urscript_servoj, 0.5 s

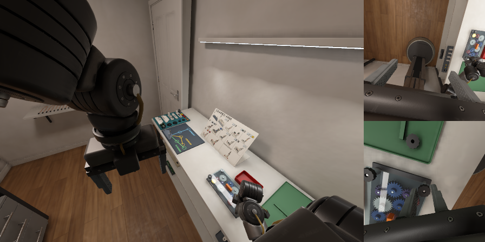R joints -18 2 20 122 27 -108 98, 256 -404 51, 0 0 -100, -61 79 0, 29. L joints 141 4 -93 119 -60 43 -144, 317 -1 536, 0 0 -100, 0 -100 0, 110. Torso joints 935. Base. Head -23 34. Camera 133 -34 799, 76 -32 -57, -39 -92 0
servoj([-0.3145, 0.0381, 0.3437, 2.1361, 0.4742, -1.8807, 1.7170]) # right
rq_move(189) # right
servoj([2.4658, 0.0630, -1.6275, 2.0784, -1.0409, 0.7579, -2.5064]) # left
rq_move(0) # left
set_torso([0.935])
set_base([0.000, 0.000, 0.0000])
set_head([-0.3985, 0.6005])

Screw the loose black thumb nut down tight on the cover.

servoj([-0.2983, -0.0058, 0.4045, 2.1309, 0.3861, -1.8734, 1.0703]) # right
rq_move(182) # right
set_base([0.000, 0.000, -0.0003])
